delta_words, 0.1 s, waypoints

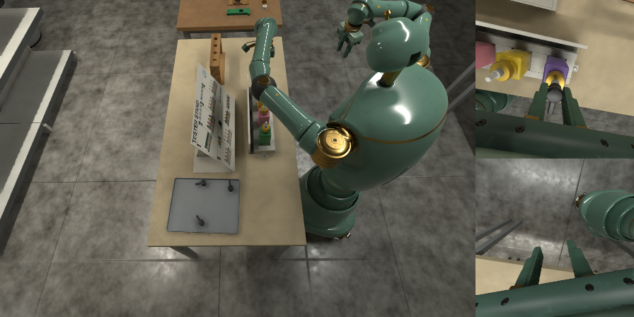R 462 848 983, 0 100 0, 41 0 -91, 40. L 90 880 920, 0 100 0, 2 0 100, 23. Base. Camera 1071, -3 89 45, 100 3 0

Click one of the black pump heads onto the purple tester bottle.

R right 0 tipaway 0 L down 3 away 1 tipaway 0 close 10 B501500500
